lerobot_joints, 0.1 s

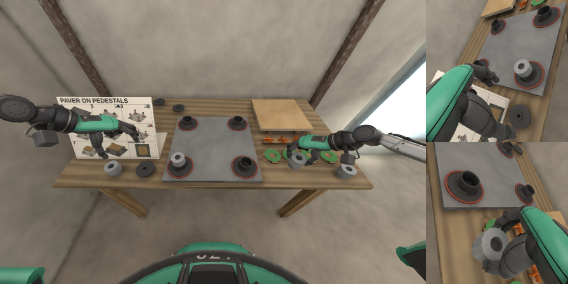R joints 42 82 -59 100 107 -41 -47, 442 -349 105, 0 0 -100, 66 75 0, 50, tips 15 13 125, 24 78 125, 6 77 125, -10 42 57, -22 41 51. L joints 94 94 -95 123 100 -50 -21, 401 298 232, 0 0 -100, -71 70 0, 84, tips 15 2 124, 23 -96 126, 6 -96 125, -10 -40 66, -21 -39 59. Torso joints 310. Base. Head 0 45. Camera 107 0 586, 66 0 -75, 0 -100 0
{"right_j1.pos": 42.2, "right_j2.pos": 81.7, "right_j3.pos": -59.5, "right_j4.pos": 100.0, "right_j5.pos": 107.1, "right_j6.pos": -41.3, "right_j7.pos": -46.5, "right_grip.pos": 52, "right_thumb_x.pos": 15.2, "right_thumb_y.pos": 12.9, "right_thumb_z.pos": 124.6, "right_index_x.pos": 24.0, "right_index_y.pos": 77.9, "right_index_z.pos": 125.3, "right_middle_x.pos": 6.3, "right_middle_y.pos": 77.4, "right_middle_z.pos": 125.1, "right_ring_x.pos": -9.9, "right_ring_y.pos": 41.6, "right_ring_z.pos": 56.9, "right_little_x.pos": -21.7, "right_little_y.pos": 41.4, "right_little_z.pos": 51.4, "left_j1.pos": 94.0, "left_j2.pos": 94.2, "left_j3.pos": -95.4, "left_j4.pos": 123.0, "left_j5.pos": 99.6, "left_j6.pos": -50.4, "left_j7.pos": -20.5, "left_grip.pos": 87, "left_thumb_x.pos": 15.3, "left_thumb_y.pos": 2.4, "left_thumb_z.pos": 124.5, "left_index_x.pos": 23.4, "left_index_y.pos": -96.0, "left_index_z.pos": 125.5, "left_middle_x.pos": 6.0, "left_middle_y.pos": -96.4, "left_middle_z.pos": 125.1, "left_ring_x.pos": -9.8, "left_ring_y.pos": -39.8, "left_ring_z.pos": 66.0, "left_little_x.pos": -21.2, "left_little_y.pos": -39.0, "left_little_z.pos": 59.2, "t1.pos": 310.3, "forward.pos": 0.0, "left.pos": 0.0, "turn_left.pos": 0.0, "pan.pos": -0.1, "tilt.pos": 45.0}

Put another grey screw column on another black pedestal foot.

{"right_j1.pos": 43.7, "right_j2.pos": 78.4, "right_j3.pos": -58.1, "right_j4.pos": 98.1, "right_j5.pos": 109.1, "right_j6.pos": -48.2, "right_j7.pos": -54.6, "right_grip.pos": 37, "right_thumb_x.pos": 17.7, "right_thumb_y.pos": 47.0, "right_thumb_z.pos": 116.0, "right_index_x.pos": 21.8, "right_index_y.pos": 60.9, "right_index_z.pos": 122.2, "right_middle_x.pos": 6.1, "right_middle_y.pos": 59.7, "right_middle_z.pos": 120.1, "right_ring_x.pos": -10.0, "right_ring_y.pos": 41.8, "right_ring_z.pos": 56.7, "right_little_x.pos": -21.3, "right_little_y.pos": 41.1, "right_little_z.pos": 51.5, "left_j1.pos": 94.0, "left_j2.pos": 94.2, "left_j3.pos": -95.4, "left_j4.pos": 123.0, "left_j5.pos": 99.7, "left_j6.pos": -50.4, "left_j7.pos": -20.5, "left_grip.pos": 87, "left_thumb_x.pos": 15.4, "left_thumb_y.pos": 2.8, "left_thumb_z.pos": 124.4, "left_index_x.pos": 23.3, "left_index_y.pos": -95.9, "left_index_z.pos": 125.5, "left_middle_x.pos": 6.1, "left_middle_y.pos": -96.6, "left_middle_z.pos": 125.1, "left_ring_x.pos": -9.8, "left_ring_y.pos": -39.8, "left_ring_z.pos": 66.1, "left_little_x.pos": -21.0, "left_little_y.pos": -39.0, "left_little_z.pos": 59.3, "t1.pos": 310.3, "forward.pos": 0.0, "left.pos": -0.1, "turn_left.pos": 0.0, "pan.pos": 0.0, "tilt.pos": 45.0}
